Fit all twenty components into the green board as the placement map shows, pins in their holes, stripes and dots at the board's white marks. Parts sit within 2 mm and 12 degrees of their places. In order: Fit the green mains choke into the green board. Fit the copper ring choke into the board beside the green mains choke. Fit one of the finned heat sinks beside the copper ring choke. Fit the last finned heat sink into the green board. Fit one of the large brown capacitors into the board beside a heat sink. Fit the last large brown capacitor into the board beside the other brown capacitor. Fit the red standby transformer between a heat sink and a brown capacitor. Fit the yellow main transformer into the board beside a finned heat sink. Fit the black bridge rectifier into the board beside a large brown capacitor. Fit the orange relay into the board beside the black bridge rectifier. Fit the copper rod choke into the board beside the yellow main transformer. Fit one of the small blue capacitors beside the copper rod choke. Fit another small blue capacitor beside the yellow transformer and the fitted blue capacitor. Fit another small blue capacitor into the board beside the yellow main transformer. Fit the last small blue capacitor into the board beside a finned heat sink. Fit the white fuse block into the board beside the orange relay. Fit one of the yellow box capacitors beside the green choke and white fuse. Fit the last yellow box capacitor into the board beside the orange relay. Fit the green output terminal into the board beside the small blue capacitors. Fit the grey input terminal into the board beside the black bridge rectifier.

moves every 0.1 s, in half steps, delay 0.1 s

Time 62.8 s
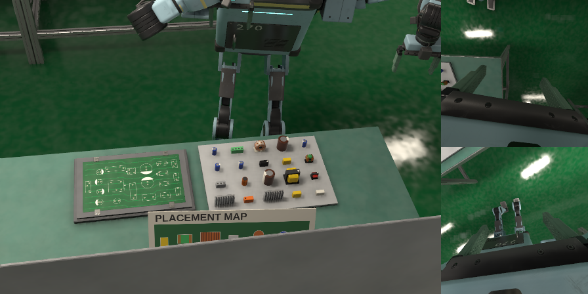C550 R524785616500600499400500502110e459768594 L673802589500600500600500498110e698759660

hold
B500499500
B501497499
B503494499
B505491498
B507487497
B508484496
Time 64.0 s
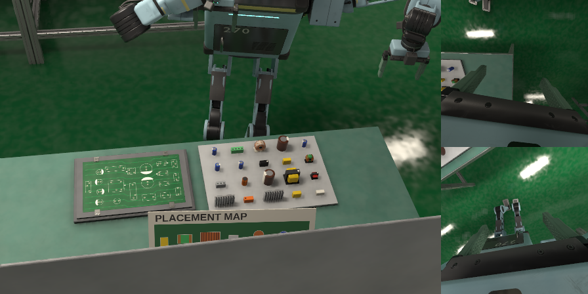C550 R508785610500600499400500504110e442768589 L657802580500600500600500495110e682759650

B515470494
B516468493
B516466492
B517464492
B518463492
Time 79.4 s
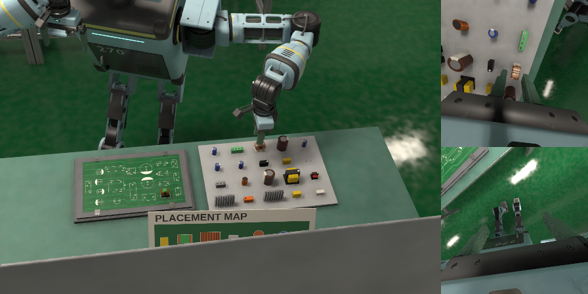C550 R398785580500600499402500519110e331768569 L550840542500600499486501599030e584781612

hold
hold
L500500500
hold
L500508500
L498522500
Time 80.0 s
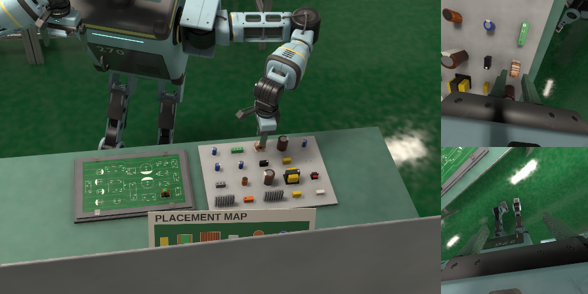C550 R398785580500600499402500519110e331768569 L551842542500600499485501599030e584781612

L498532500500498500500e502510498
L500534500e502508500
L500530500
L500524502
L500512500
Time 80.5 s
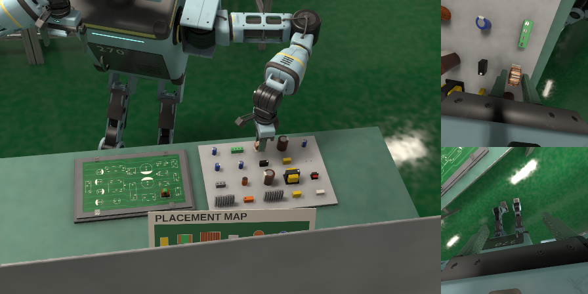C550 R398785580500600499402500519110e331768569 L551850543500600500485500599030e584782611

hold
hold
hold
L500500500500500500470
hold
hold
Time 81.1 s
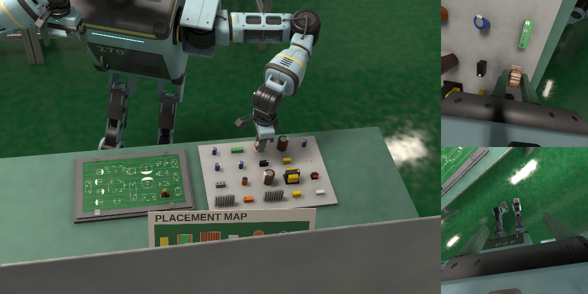C550 R398785580500600499402500519110e331768569 L551851543500600499485501599017e584782611

hold
L500490500
L498474500
L490452495
L475430486
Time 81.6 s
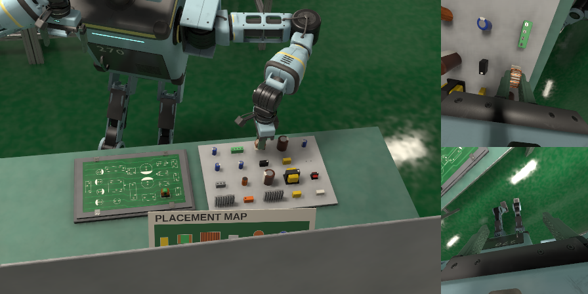C550 R398785580500600499402500519110e331768569 L550845542500600499485501599017e584782611

L452434469
L427456455
L408478443
L397494435
L395502435
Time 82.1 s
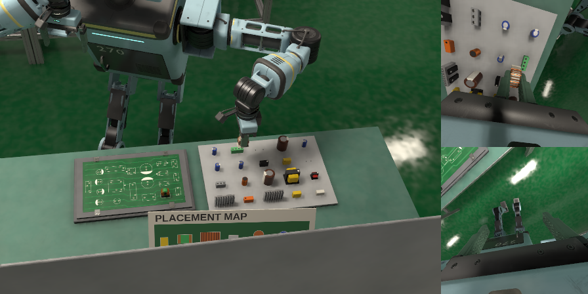C550 R398785580500600499402500519110e331768569 L530835530501600499485501599017e581787588

L393502436e451524379
L393500434
L393500434
L393502436
L393502436
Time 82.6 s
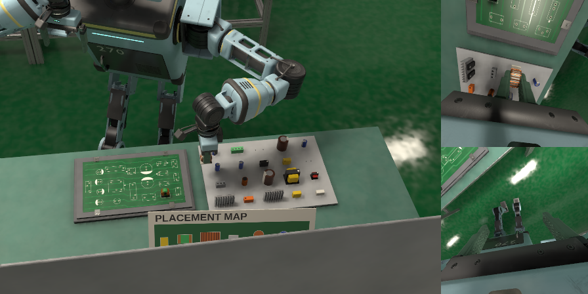C550 R398785580500600499402500519110e331768569 L501835512501600499485501599017e563793556

L395502435
L393500436e402500423
L397502437
L403504441
L422516452
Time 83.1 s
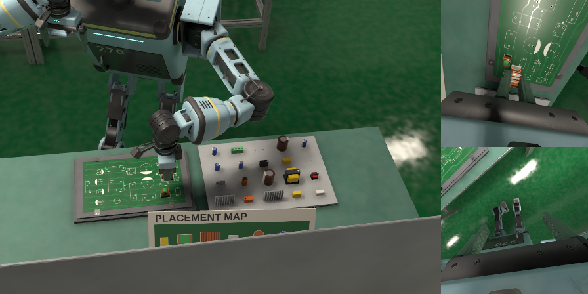C550 R398785580500600499402500519110e331768569 L473835495501600499485501599017e537795537

L445534464
L470544478
L489540491
L500524498
L502510500
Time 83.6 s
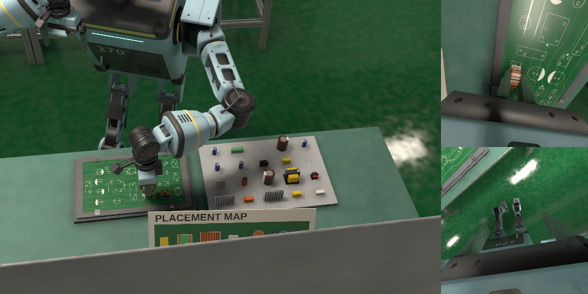C550 R398785580500600499402500519110e331768569 L465844490501600499485501599017e528798533

hold
hold
L500506500
L500514500
L500516500
L500512500
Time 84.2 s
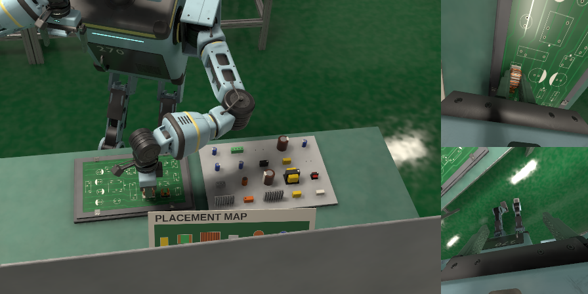C550 R398785580500600499402500519110e331768569 L465846490501600499485501599017e528799534

L500510500
L500508500
hold
L500502500
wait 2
L500502500500500500515
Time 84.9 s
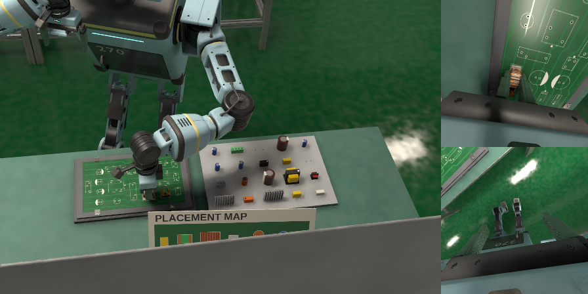C550 R398785580500600499402500519110e331768569 L465848490501600499485502599017e528800534

L500502500500500500511
hold
hold
L500490500
L500474500
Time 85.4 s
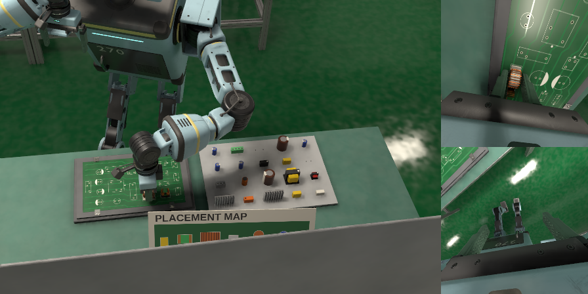C550 R398785580500600499402500519110e331768569 L465847490501600499485501599028e528800534

L502458500
L504448500
L520454499
L546476499
L576494498
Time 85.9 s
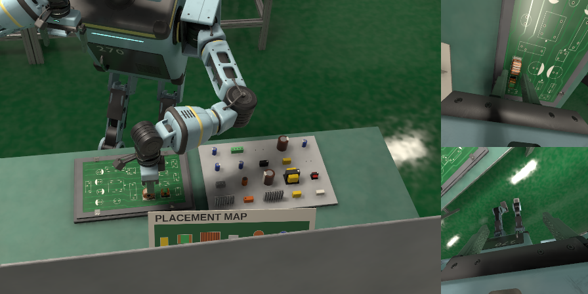C550 R398785580500600499402500519110e331768569 L470837490501600498485502599028e532795535

L602500497
L618500495
L624500495
L622500495
L620500495
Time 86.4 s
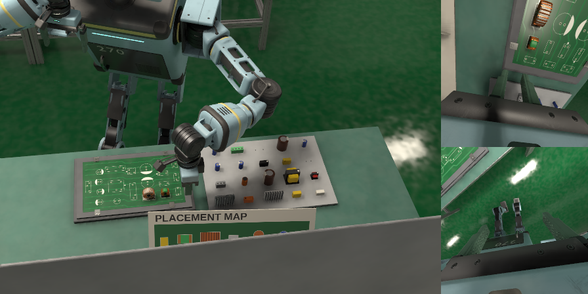C550 R398785580500600499402500519110e331768569 L500837489501600499485501599028e552795546

L610502496e553488544
L590504497
L562508497
L532516500500502500500
L514518499
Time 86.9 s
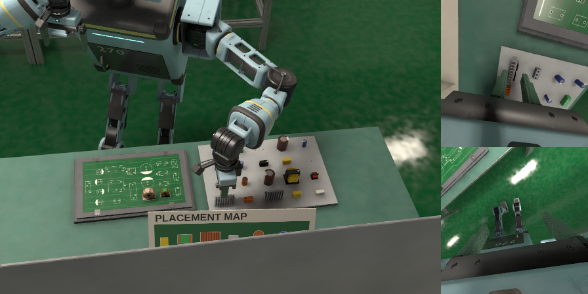C550 R398785580500600499402500519110e331768569 L521839488500600499485501599028e561794554

L504510500
hold
hold
L500512500
L500526500
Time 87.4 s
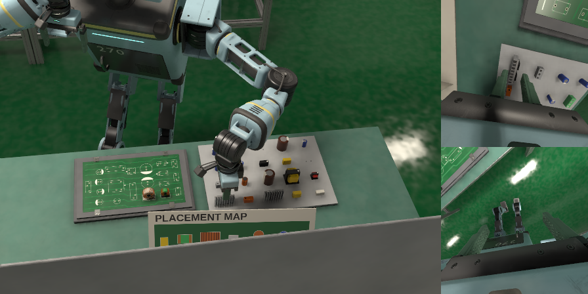C550 R398785580500600499402500519110e331768569 L521841488500600499486501599028e561794554

L500534500
L500532500
L500526500
L500516500
L500508500
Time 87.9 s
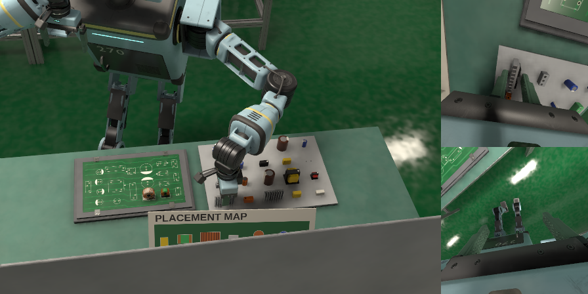C550 R398785580500600499402500519110e331768569 L521849488500600499486501599028e561797554

hold
L500500500
hold
L500500500500500500472
L500500500
hold
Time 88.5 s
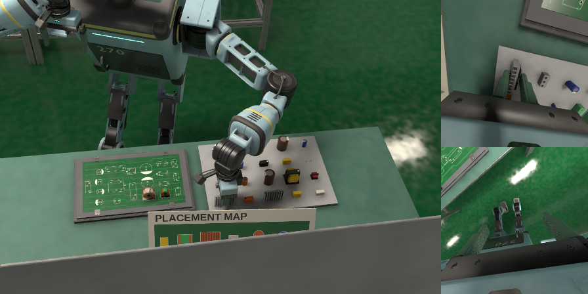C550 R398785580500600499402500519110e331768569 L521849488500600499486501599015e561797554

hold
L500496500
L500482500
L496462500500502500500
L480438501500512500500
L456424503500526500500
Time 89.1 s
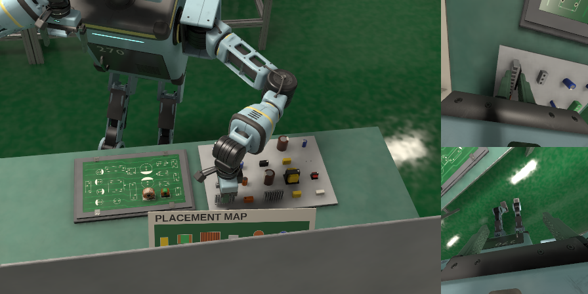C550 R398785580500600499402500519110e331768569 L521843488501600499487501599015e561795554

L424436506500548500500
L400462509500564500500
L382482511500576500500e449492458
L377494513500580500500e440494454
L375500513500580500500
